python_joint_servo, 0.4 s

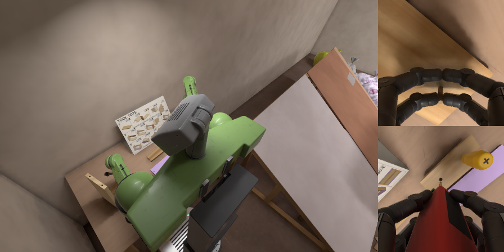R joints 32 27 67 15 53 -141 154, 537 -490 226, -2 -1 -100, -66 -75 3, 21, tips 19 -18 145, 18 19 146, -18 16 145, -18 -16 145. L joints -5 -18 59 62 46 -129 -167, 470 160 34, 0 0 -100, 78 -62 0, 0, tips 19 7 130, 18 -5 129, -18 -10 131, -18 10 131. Torso joints 731. Base. Camera -171 251 1158, 47 -49 -74, -70 -71 3
right.servo_j([0.561, 0.475, 1.164, 0.260, 0.932, -2.463, 2.682])
right.gripper.move(0.021)
right.move_thumb(0.019, -0.018, 0.145)
right.move_index(0.018, 0.019, 0.146)
right.move_middle(-0.018, 0.016, 0.145)
right.move_ring(-0.018, -0.016, 0.145)
left.servo_j([-0.096, -0.321, 1.029, 1.087, 0.808, -2.251, -2.910])
left.gripper.move(0.000)
left.move_thumb(0.019, 0.007, 0.130)
left.move_index(0.018, -0.005, 0.129)
left.move_middle(-0.018, -0.010, 0.131)
left.move_ring(-0.018, 0.010, 0.131)
torso.move(0.731)
base.move(0.000, 0.000, 0.000)

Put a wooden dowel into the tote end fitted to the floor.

right.servo_j([0.560, 0.477, 1.165, 0.259, 0.933, -2.464, 2.684])
right.gripper.move(0.006)
right.move_thumb(0.016, 0.017, 0.124)
right.move_index(0.022, -0.031, 0.111)
right.move_middle(-0.014, -0.031, 0.109)
right.move_ring(-0.014, 0.031, 0.109)
left.servo_j([-0.094, -0.315, 1.005, 1.090, 0.790, -2.219, -2.931])
left.move_thumb(0.019, 0.006, 0.129)
left.move_index(0.018, -0.003, 0.128)
left.move_middle(-0.018, -0.004, 0.128)
left.move_ring(-0.018, 0.003, 0.128)
